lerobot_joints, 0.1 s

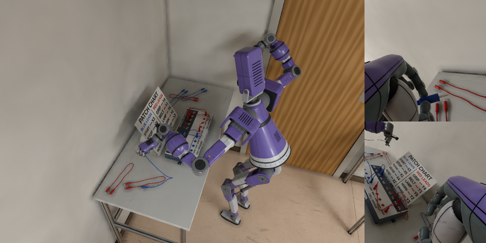R joints 116 106 -49 106 140 -90 -34, 291 -377 419, 16 21 -96, 58 77 26, 10, tips 17 29 106, 18 65 108, 6 43 74, -10 40 66. L joints 44 70 -7 104 23 -94 76, 479 563 194, 15 21 -96, -35 -90 -25, 0, tips 18 -35 106, 20 -56 108, 6 -45 63, -10 -43 56. Torso joints 443. Base. Camera -306 1232 1466, 42 -57 -70, -81 -59 -1
{"right_j1.pos": 116.1, "right_j2.pos": 105.9, "right_j3.pos": -48.6, "right_j4.pos": 106.2, "right_j5.pos": 139.6, "right_j6.pos": -89.7, "right_j7.pos": -33.9, "right_grip.pos": 11, "right_thumb_x.pos": 17.5, "right_thumb_y.pos": 29.1, "right_thumb_z.pos": 106.0, "right_index_x.pos": 17.7, "right_index_y.pos": 65.2, "right_index_z.pos": 108.1, "right_middle_x.pos": 5.9, "right_middle_y.pos": 43.2, "right_middle_z.pos": 74.2, "right_ring_x.pos": -9.8, "right_ring_y.pos": 40.3, "right_ring_z.pos": 65.9, "left_j1.pos": 44.2, "left_j2.pos": 70.2, "left_j3.pos": -6.7, "left_j4.pos": 104.4, "left_j5.pos": 23.4, "left_j6.pos": -94.3, "left_j7.pos": 75.6, "left_grip.pos": 0, "left_thumb_x.pos": 17.9, "left_thumb_y.pos": -34.8, "left_thumb_z.pos": 106.1, "left_index_x.pos": 20.1, "left_index_y.pos": -56.0, "left_index_z.pos": 107.8, "left_middle_x.pos": 6.5, "left_middle_y.pos": -44.5, "left_middle_z.pos": 63.0, "left_ring_x.pos": -10.1, "left_ring_y.pos": -42.6, "left_ring_z.pos": 56.1, "t1.pos": 443.3, "forward.pos": 0.0, "left.pos": 0.0, "turn_left.pos": 0.0}

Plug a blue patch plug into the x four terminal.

{"right_j1.pos": 116.1, "right_j2.pos": 106.0, "right_j3.pos": -48.7, "right_j4.pos": 106.1, "right_j5.pos": 139.7, "right_j6.pos": -89.7, "right_j7.pos": -34.0, "right_grip.pos": 11, "right_thumb_x.pos": 17.5, "right_thumb_y.pos": 29.0, "right_thumb_z.pos": 106.0, "right_index_x.pos": 17.4, "right_index_y.pos": 65.8, "right_index_z.pos": 107.9, "right_middle_x.pos": 5.8, "right_middle_y.pos": 43.5, "right_middle_z.pos": 73.7, "right_ring_x.pos": -9.9, "right_ring_y.pos": 40.6, "right_ring_z.pos": 65.2, "left_j1.pos": 53.0, "left_j2.pos": 66.6, "left_j3.pos": -17.1, "left_j4.pos": 110.4, "left_j5.pos": 20.0, "left_j6.pos": -96.6, "left_j7.pos": 64.1, "left_grip.pos": 0, "left_thumb_x.pos": 18.8, "left_thumb_y.pos": -42.6, "left_thumb_z.pos": 102.0, "left_index_x.pos": 20.6, "left_index_y.pos": -48.0, "left_index_z.pos": 103.2, "left_middle_x.pos": 6.5, "left_middle_y.pos": -44.0, "left_middle_z.pos": 63.6, "left_ring_x.pos": -10.0, "left_ring_y.pos": -42.6, "left_ring_z.pos": 56.0, "t1.pos": 443.3, "forward.pos": 0.1, "left.pos": -0.1, "turn_left.pos": 0.0}
